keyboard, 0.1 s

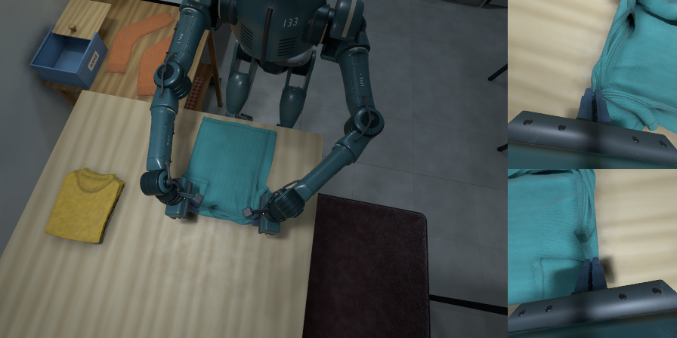R -156 852 164, 32 94 -13, -5 -12 -99, 4. L 39 852 124, -37 93 -9, 5 11 99, 5. Base. Camera 884, 4 94 33, 100 -4 0

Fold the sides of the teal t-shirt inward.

R> x4 L> x1
